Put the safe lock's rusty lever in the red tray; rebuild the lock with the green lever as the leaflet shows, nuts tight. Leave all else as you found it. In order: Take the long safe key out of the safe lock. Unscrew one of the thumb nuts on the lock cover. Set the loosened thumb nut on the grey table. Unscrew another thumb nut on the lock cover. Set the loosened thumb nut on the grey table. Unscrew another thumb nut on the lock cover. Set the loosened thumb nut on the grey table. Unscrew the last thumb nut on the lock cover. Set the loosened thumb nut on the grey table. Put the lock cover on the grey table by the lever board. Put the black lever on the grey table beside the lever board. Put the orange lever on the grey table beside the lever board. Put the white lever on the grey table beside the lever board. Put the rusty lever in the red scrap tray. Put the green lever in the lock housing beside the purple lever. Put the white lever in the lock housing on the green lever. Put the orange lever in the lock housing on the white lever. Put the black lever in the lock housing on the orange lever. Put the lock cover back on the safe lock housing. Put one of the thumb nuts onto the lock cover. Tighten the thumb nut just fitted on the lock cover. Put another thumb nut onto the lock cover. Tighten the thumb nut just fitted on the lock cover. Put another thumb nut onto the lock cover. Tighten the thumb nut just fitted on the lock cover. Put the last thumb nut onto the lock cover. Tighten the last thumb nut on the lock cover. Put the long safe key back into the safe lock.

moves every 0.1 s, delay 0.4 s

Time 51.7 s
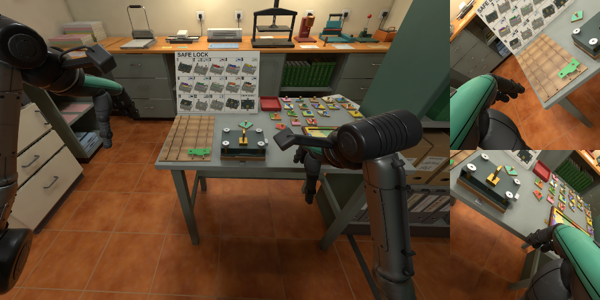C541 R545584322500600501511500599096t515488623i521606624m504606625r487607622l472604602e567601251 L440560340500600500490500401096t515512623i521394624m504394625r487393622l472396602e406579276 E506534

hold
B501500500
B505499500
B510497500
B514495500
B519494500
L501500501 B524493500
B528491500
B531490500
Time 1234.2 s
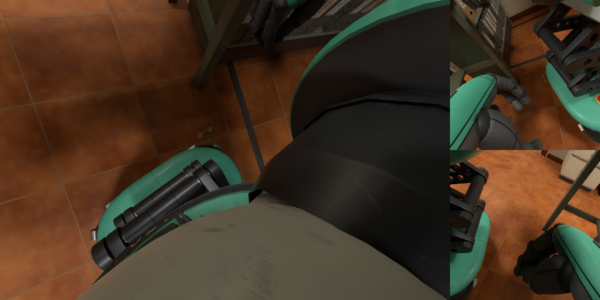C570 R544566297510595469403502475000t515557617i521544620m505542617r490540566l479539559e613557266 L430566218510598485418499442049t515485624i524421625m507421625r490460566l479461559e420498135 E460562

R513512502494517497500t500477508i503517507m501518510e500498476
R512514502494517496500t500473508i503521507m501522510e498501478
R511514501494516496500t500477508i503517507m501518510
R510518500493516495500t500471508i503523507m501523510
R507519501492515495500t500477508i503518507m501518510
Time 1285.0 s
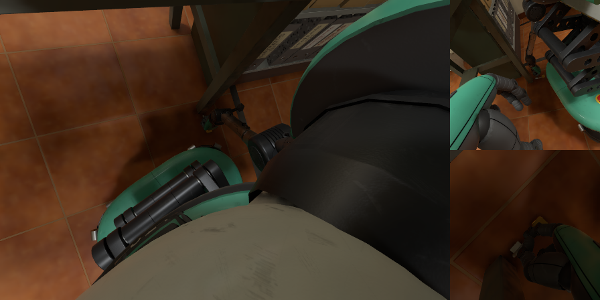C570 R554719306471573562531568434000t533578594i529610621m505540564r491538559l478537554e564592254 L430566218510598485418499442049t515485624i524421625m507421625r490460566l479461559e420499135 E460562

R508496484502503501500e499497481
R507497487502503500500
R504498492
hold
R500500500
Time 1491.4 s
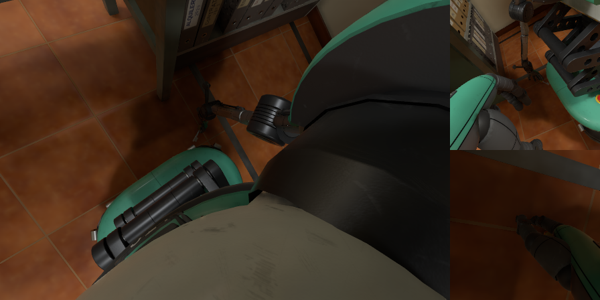C570 R531721300432573491573568505034t560594584i533633607m503652604r478634608l454612595e561591273 L430566218510598485418500442049t515485624i524421625m507421625r490460566l479461559e420499135 E460562

hold
Rr501496503
Rr501496503
Rr501496503
Rr500496503
Rr500497502
Rr500497502
hold
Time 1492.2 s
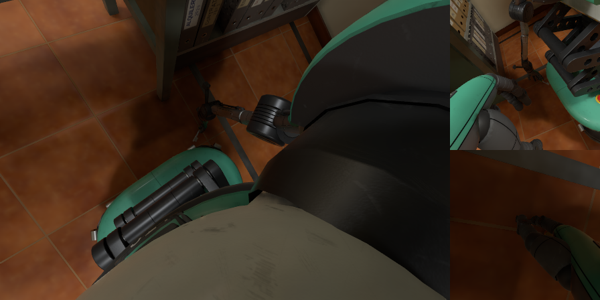C570 R531721300432573492573568505034t560594584i533633607m503653603r480628612l454612595e561591273 L430566218510598485418500442049t515485624i524421625m507421625r490460566l479461559e420499135 E460562

Rr500498501
Rr500498501
Rr500498501
Rr501498501
Rr501498501
Rr500497501
Rr500497501
Rr500497501
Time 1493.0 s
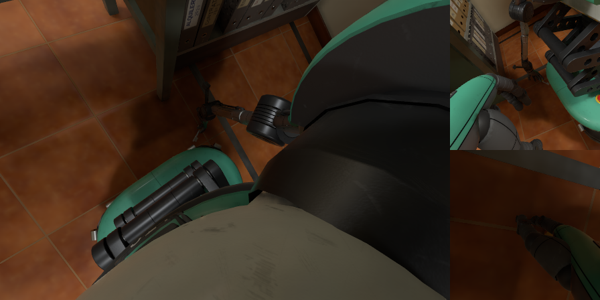C570 R531721300432573492573568505034t560594584i533633607m503653603r481620617l454612595e561591273 L430566218510598485418500442049t515485624i524421625m507421625r490460566l479461559e420499135 E460562

Rr501496502
Rr501496502
Rr501496502
Rr500497501
Rr500497501
Rr500497501
Rr500497501
Rr500497501
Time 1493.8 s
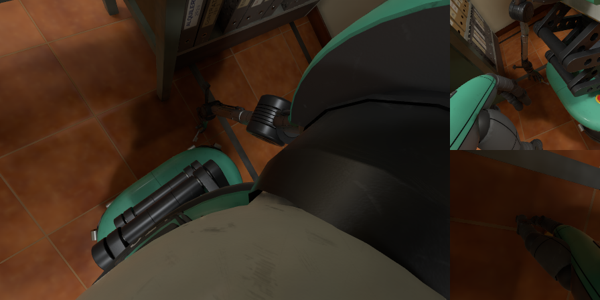C570 R531721300432573492573568505034t560594584i533633607m503653603r481611620l454612595e561591273 L430566218510598485418500442049t515485624i524421625m507421625r490460566l479461559e420499135 E460562

Rr500497501
Rr501497501
Rr501497501
Rr501497501
Rr500497501
hold
Rr500498500
Rr500498500
Rr500498500
Rr500497501
Rr501497501
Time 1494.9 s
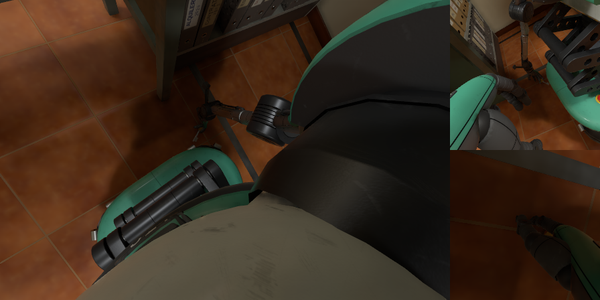C570 R531721300432573492573568505034t560594584i533633607m503653603r482601623l454612595e561591273 L430566218510598485418500442049t515485624i524421625m507421625r490460566l479461559e420499135 E460562

Rr501497501
hold
Rr500498500
Rr500498500
Rr500498500
Rr500498500
Rr500497500
hold
Rr500497500
Rr500497500
Rr501497500
Rr501496500
hold
Rr500496500
Rr500496500
Rr500496500
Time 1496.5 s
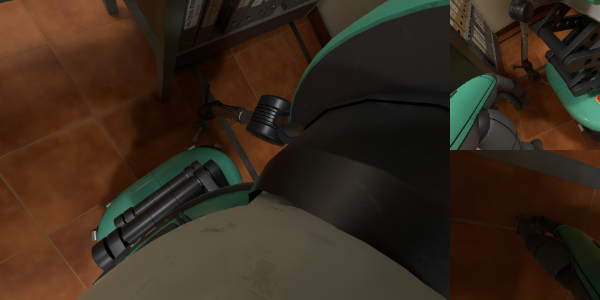C570 R531721300432573492573568505034t560594584i533633607m503653603r484589624l454612595e561591273 L430566218510598485418500442049t515485624i524421625m507421625r490460566l479461559e420499135 E460562

Rr501496500
Rr501496500
hold
Rr500497500
Rr500497500
Rr500497500
Rr500497500
hold
Rr500498500
hold
Rr500498499
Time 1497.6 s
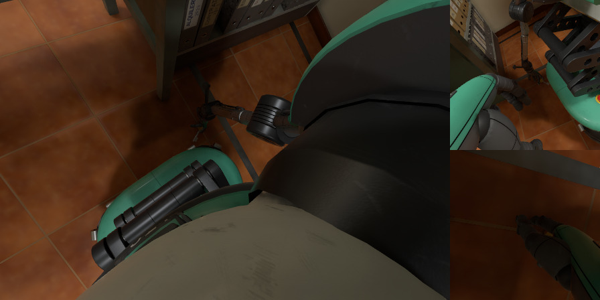C570 R531721300432573492573568505034t560594584i533633607m503653603r485577624l454612595e561591273 L430566218510598485418500442049t515485624i524421625m507421625r490460566l479461559e420499135 E460562

hold
Rr501498499
Rr501497500
hold
Rr500497500
hold
Rr500499499
Rr500499499
Rr500498499
Rr500498500
Rr500497500
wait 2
Rr501499499
hold
Rr500499499
R499499495r500498499
